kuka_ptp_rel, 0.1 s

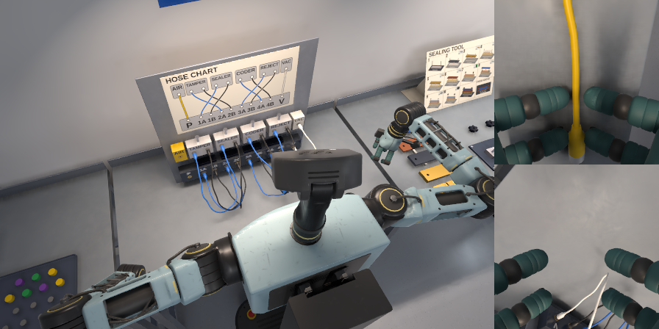R joints 101 109 -94 118 95 -91 -130, 331 -460 221, 9 11 -99, -76 65 0, 40, tips 19 -28 112, 19 28 113, -19 28 112, -19 -28 112. L joints 36 109 -93 123 70 -35 23, 198 454 -8, 0 -1 -100, -100 1 0, 9, tips 19 12 109, 19 -13 109, -19 -13 108, -19 14 108. Torso joints 788. Base. Camera -186 193 1115, 58 -17 -80, -33 -94 -4

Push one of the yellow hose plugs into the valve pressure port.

R: GRIP(39.5)
L: GRIP(1.3)
L: SET_thumb({thumb_x 0.0, thumb_y -2.3, thumb_z 0.1})
L: SET_index({index_x 0.0, index_y 1.3, index_z 0.1})
L: SET_middle({middle_x 0.0, middle_y -5.2, middle_z 0.1})
L: SET_ring({ring_x 0.0, ring_y 4.2, ring_z 0.1})
